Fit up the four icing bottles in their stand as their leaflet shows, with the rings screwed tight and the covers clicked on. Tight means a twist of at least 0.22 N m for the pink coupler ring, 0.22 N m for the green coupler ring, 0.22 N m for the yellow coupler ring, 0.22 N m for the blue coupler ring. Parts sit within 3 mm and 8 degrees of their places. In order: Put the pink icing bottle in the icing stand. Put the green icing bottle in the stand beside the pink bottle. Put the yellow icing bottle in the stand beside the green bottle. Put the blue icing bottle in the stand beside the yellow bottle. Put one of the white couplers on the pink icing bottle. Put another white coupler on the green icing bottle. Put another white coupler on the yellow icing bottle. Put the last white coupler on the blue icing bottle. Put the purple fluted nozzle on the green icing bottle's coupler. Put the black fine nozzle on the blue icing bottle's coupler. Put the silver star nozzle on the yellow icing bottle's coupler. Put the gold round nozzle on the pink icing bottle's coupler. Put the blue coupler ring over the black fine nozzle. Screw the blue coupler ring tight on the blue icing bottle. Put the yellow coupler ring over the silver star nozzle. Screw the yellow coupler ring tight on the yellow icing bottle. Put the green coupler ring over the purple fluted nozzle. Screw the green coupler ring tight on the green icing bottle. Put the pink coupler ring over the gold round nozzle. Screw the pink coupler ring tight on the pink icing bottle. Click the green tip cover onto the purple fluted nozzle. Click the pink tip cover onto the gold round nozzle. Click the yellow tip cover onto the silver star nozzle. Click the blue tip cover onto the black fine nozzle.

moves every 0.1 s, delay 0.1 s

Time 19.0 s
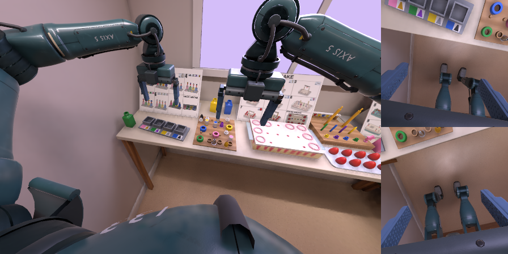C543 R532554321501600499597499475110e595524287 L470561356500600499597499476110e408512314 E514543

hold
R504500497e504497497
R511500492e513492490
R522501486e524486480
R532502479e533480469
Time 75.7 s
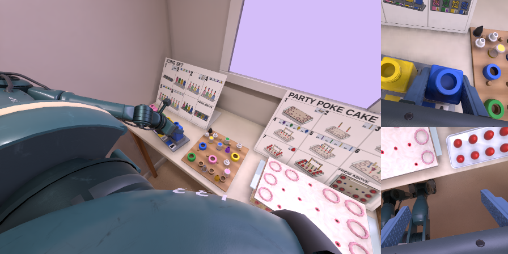C546 R610559229501600499579499438110e612532159 L484610357547577543568499427045e392536314 E538546

L500504500
L500504499
L499504499
L499504499
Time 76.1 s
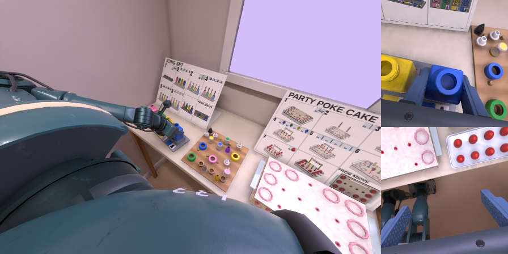C546 R610559229501600499579499438110e612532159 L484612357547577543568499427045e392536315 E538546

L499504499
L499504499
L499504499
L499504499
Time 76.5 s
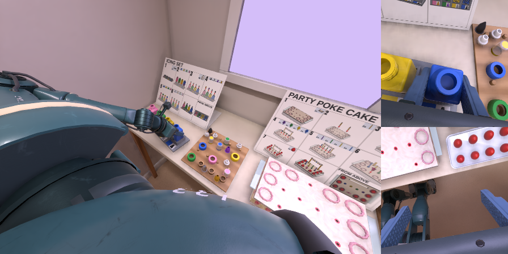C546 R610559229501600499579499438110e612532159 L484613357547577543568499427045e393536316 E538546

hold
L499501499
hold
hold
L500500500500500500500
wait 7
L500500500500500500514
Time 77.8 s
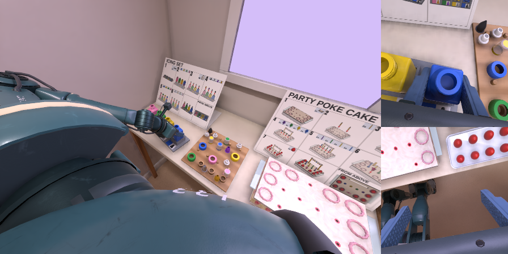C546 R610559229501600499579499438110e612532159 L484614357547577543568499427045e393536316 E538546

L500500500500500500509
hold
hold
L500498500
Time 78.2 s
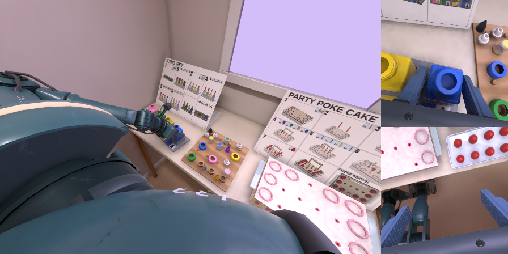C546 R610559229501600499579499438110e612532159 L484614357547577543568499427054e393536316 E538546

L500491500
L500481499
L502469498500500501500
L507463498499499502496
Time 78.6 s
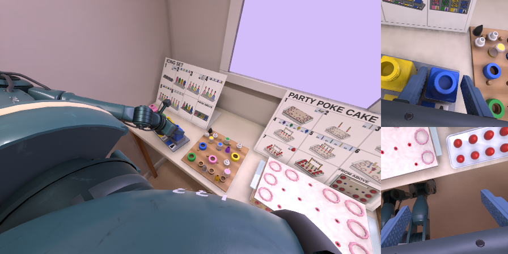C546 R610559229501600499579499438110e612532159 L484606356547577543568500427054e391535313 E538546

L522471496496498504500
L536485494493497507496
L545499494492496508500
L546509493491495509496
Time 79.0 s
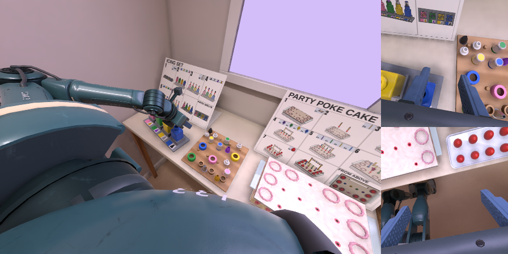C546 R610559229501600499579499438110e612532159 L498598354538585538571499430046e403536328 E538546

L548512491490495509500e567500547
L548513491491495509497
L548511492491495508500
L548510491490495508496
